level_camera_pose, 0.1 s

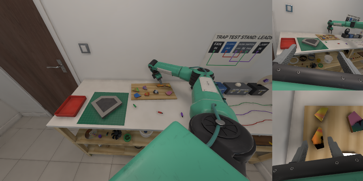R 238 532 749, 43 90 9, 23 -1 -97, 53. L -500 321 -77, 46 7 89, 89 -2 -46, 110. Base. Head -37 41. Camera 1454, 0 66 75, 100 0 0
R560633437543590509523499403053 L375580231546507589589498454110 B500500500 E500500

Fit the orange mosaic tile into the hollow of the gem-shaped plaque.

R560637438544589509519500402053 L375580231546507589589499454110
